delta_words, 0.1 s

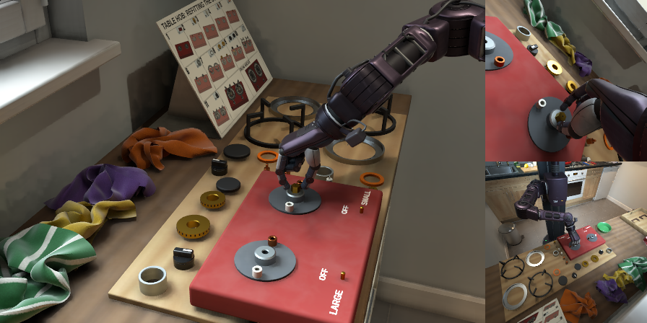R 94 494 805, 0 100 0, -98 0 21, 9, tips 9 25 104, 17 55 105, 5 38 58, -8 35 52, -18 34 48. Base. Camera 586, 0 49 87, 100 0 0

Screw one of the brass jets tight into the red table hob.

R right 0 close 8t492506500i507494500m500500500r500500500l500500500 B500500500
